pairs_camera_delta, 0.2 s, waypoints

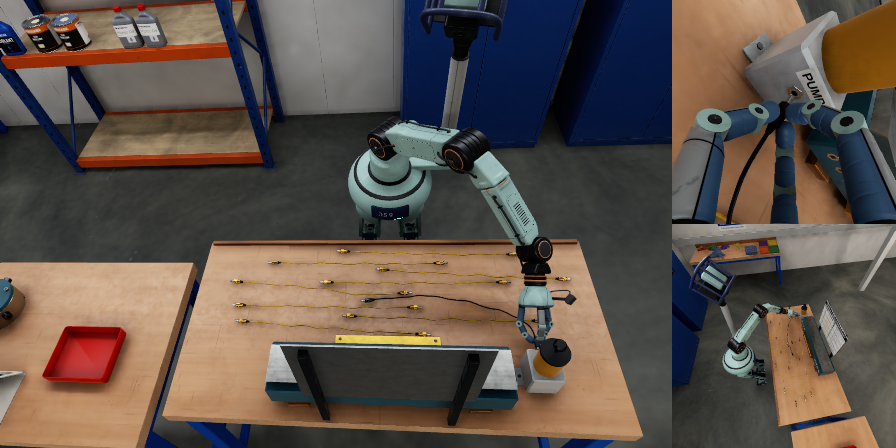R 567 324 1269, -1 100 -10, -92 -4 -39, 9, tips 0 -13 145, 8 5 145, -12 8 146. Base. Camera 1310, -10 -62 -78

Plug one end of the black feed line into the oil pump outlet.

position x=+1 y=+0 z=-2 grip=-9 thumb thumb_x=+0 thumb_y=+2 thumb_z=-1 index index_x=+0 index_y=+0 index_z=+0 middle middle_x=+3 middle_y=-4 middle_z=-2 | base forward=+0 left=+0 turn_left=+0.0
